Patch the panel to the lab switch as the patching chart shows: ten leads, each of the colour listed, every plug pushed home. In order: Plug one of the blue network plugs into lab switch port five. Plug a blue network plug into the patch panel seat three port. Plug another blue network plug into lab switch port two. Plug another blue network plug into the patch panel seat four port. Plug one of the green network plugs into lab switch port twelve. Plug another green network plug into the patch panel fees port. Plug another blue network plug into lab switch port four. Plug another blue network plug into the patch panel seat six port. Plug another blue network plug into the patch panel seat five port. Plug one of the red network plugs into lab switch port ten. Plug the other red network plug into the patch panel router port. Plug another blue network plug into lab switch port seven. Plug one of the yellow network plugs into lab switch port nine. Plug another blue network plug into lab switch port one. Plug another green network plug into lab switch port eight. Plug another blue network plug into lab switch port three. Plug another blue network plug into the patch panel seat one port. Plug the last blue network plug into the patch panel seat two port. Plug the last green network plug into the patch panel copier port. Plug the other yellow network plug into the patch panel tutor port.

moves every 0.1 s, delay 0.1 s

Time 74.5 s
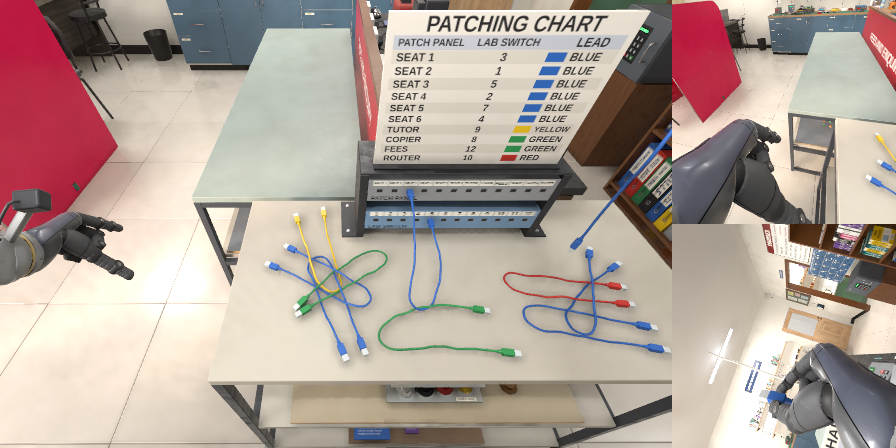C546 R620503359443456570577502564002t517534624i516558626m507545563r490543556l478541551e628578250 L410606337545585528554500416072t515512623i515394624m506456574r490460566l479461560e392606234 E500547

Re497505507
hold
hold
hold
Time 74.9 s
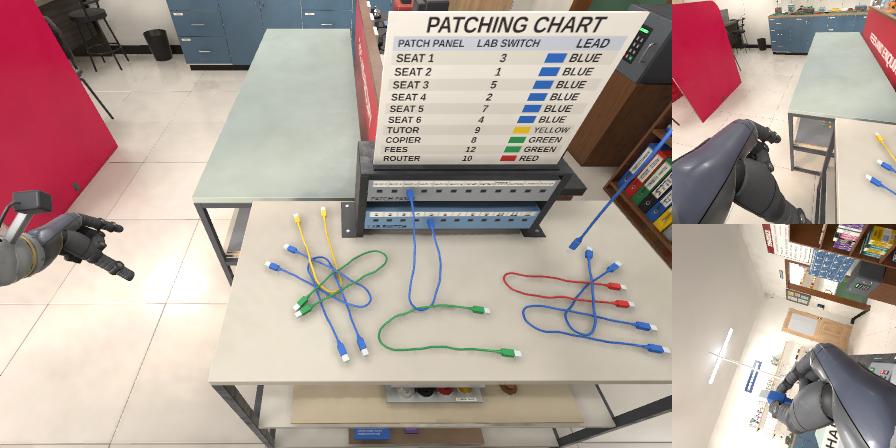C546 R620503359443456570577502564002t517534624i516558626m507545563r490543556l478541551e625583254 L410607337545585528554500416072t515512623i515394624m506456574r490460566l479461560e393606233 E500547

hold
R492500500500503499500
R483500501500506498500
R474499502500508498500
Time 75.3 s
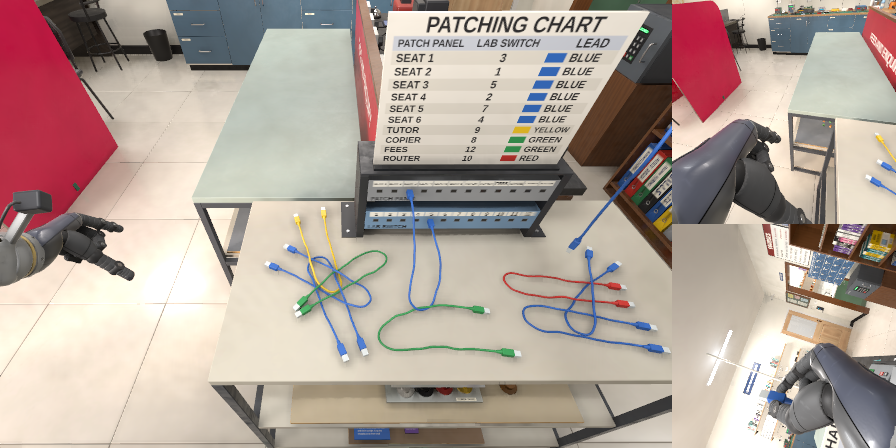C546 R618503359445457572579501561002t517534624i516558626m507545563r490543556l478541551e625583255 L410607337545585528554500416072t515512623i515394624m506456574r490460566l479461560e393606233 E500547

R468498502501510497500e485519534
R464499503501513496500t500514496i503485494e477523544
R460503504500516496500t500517494i503482492e474520545
R460509502500516496500t501520493i504479491e474516537
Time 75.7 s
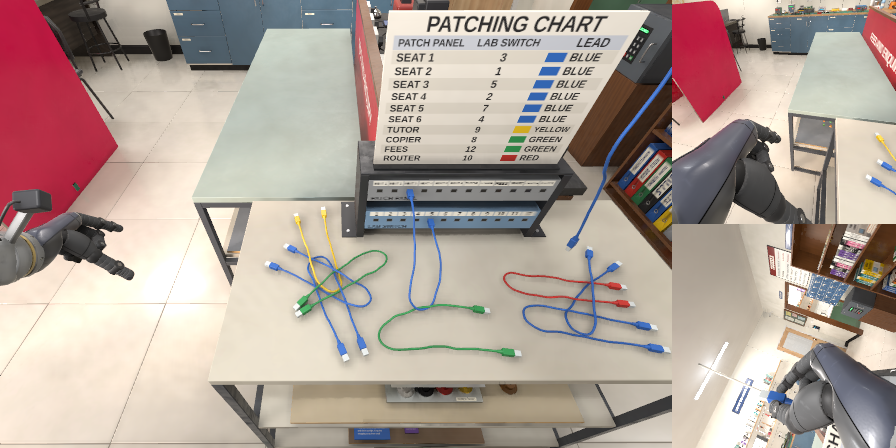C546 R604503361456459580588497547002t517534624i516557625m507545563r490543556l478541551e619590267 L410607337545585528554500416072t515512623i515394624m506456574r490460566l479461560e393606233 E500547

R466517500498513496500t502523491i504477490
R474528499495509495500t503526489i505475488
R481539499493507495500t503528488i505473486e486522498
R485546499491505496500t503525490i504475488e487525490
